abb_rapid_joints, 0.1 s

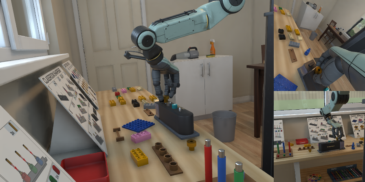R joints 12 24 54 -19 -110 147, 489 -167 116, 0 0 -100, -94 -33 0, 30, tips 20 32 149, 31 81 150, 8 82 150, -13 48 80. Torso joints 810. Base. Camera 955 542 325, -42 -88 -21, -89 45 -9
MoveAbsJ [11.8,24.5,54.0,-19.4,-110.1,147.3], vmax, fine, tool0;
g_MoveTo 30.2;
Set_thumb [19.8,32.1,148.8];
Set_index [30.6,81.2,149.7];
Set_middle [8.2,81.6,149.5];
Set_ring [-13.3,48.4,79.8];
Set_torso [810.1];
Set_base [0.0,0.0,0.0];

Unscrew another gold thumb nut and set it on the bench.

g_MoveTo 22.3;
Set_thumb [19.8,36.6,148.8];
Set_index [30.6,77.2,149.7];
Set_middle [8.2,77.6,149.5];
Set_ring [-13.3,48.4,79.9];
